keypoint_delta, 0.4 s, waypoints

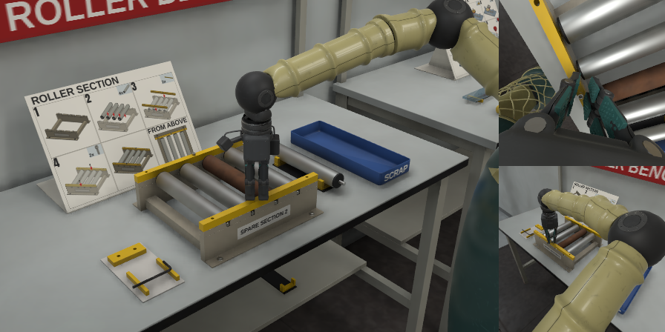R 13 666 1137, 0 100 0, 0 0 100, 18. Camera 783, 0 47 88, 100 1 0

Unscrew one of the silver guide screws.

R505500509471500516531500487
